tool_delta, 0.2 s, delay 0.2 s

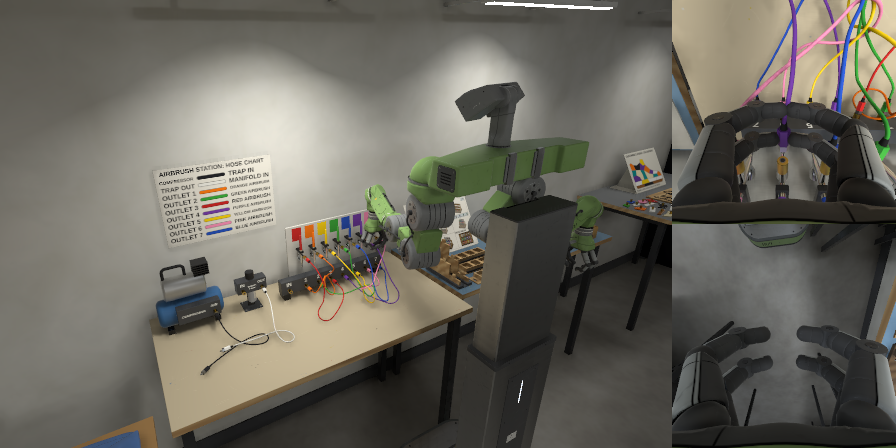R 917 788 1373, 0 100 0, -41 0 91, 25, tips 18 -21 131, 18 21 130, -18 21 131, -18 -21 131. L 153 797 1604, 0 100 0, -88 0 -48, 0, tips 19 8 131, 18 -5 130, -18 -12 129, -18 12 129. Base. Camera 982, -1 39 92, 100 3 0

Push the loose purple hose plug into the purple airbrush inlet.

R500500500500500500499t500500500i500501500m500500500r500499500 L494500501t500482487i500526479m500525482r500475483 B500500500
